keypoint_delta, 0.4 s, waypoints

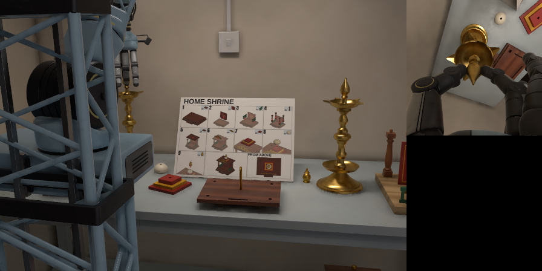R -293 184 1612, 0 100 0, 21 0 -98, 24, tips 0 -26 175, 30 95 176, 0 21 178, -30 102 174. Camera 521, -1 25 97, 100 2 0

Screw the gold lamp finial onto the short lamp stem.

R501501501502501485496501513t500514495i500501500m500478491r500507495
